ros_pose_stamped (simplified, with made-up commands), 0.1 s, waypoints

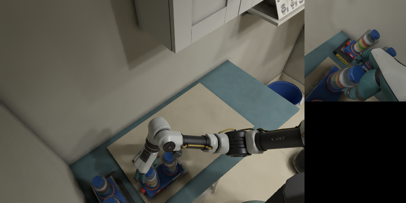R 568 -331 1031, 0 0 -100, 83 55 -1, 60, tips 15 11 125, 24 86 125, 7 86 125, -10 40 61, -21 39 55. Base. Camera 524 27 1965, -4 -60 -80, -97 21 -12
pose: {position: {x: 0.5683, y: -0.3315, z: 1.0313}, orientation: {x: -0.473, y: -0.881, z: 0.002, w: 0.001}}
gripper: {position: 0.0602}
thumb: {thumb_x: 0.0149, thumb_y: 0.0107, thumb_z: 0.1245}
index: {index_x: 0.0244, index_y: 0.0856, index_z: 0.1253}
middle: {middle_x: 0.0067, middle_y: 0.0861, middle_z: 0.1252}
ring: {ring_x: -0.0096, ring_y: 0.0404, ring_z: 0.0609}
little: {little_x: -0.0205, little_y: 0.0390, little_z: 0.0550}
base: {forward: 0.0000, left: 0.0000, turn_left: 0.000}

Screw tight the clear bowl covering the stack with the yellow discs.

pose: {position: {x: 0.5692, y: -0.3321, z: 1.0318}, orientation: {x: -0.666, y: -0.746, z: 0.002, w: 0.001}}
gripper: {position: 0.0455}
thumb: {thumb_x: 0.0159, thumb_y: 0.0260, thumb_z: 0.1230}
index: {index_x: 0.0231, index_y: 0.0759, index_z: 0.1247}
middle: {middle_x: 0.0065, middle_y: 0.0742, middle_z: 0.1234}
ring: {ring_x: -0.0097, ring_y: 0.0404, ring_z: 0.0588}
little: {little_x: -0.0199, little_y: 0.0389, little_z: 0.0547}
base: {forward: 0.0004, left: -0.0001, turn_left: 0.000}
